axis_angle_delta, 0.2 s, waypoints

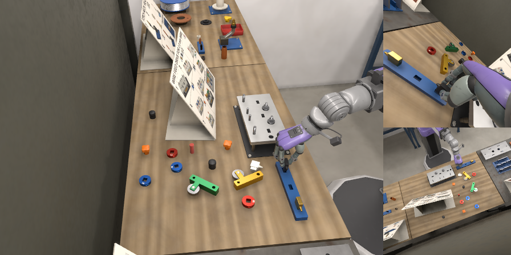R 659 77 59, 0 0 -100, 99 -12 0, 9, tips 16 35 122, 24 61 122, 7 58 124, -8 29 64, -17 31 56. Base. Camera 1060 698 834, -12 -74 -67, -98 20 -5

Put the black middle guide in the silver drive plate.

position: 0.0 -0.1 0.9; gripper: 0.0; thumb: 0.0 0.9 -0.2; index: 0.0 -0.2 -0.1; middle: -0.1 -0.7 -0.4; ring: 0.0 0.0 -0.1; little: 0.1 0.0 0.1
base: 0.0 0.0 0.0
